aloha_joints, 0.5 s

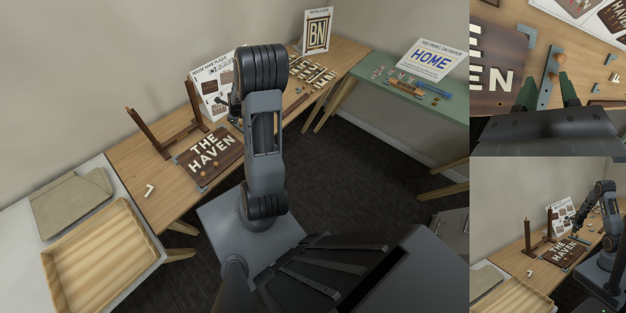R joints 21 29 116 4 10 -66, 511 -175 877, 39 -14 -91, 58 -73 36, 39. Torso joints 486. Base. Head -31 60. Camera -3 132 1497, 43 -26 -87, -52 -86 0
[0.374, 0.515, 2.026, 0.062, 0.171, -1.148, 0.42, 0.486, 0.000, 0.000, 0.000, -0.544, 1.048]

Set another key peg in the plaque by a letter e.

[0.459, 0.794, 1.595, -0.006, 0.733, -1.363, 0.42, 0.486, 0.000, 0.000, 0.000, -0.544, 1.048]
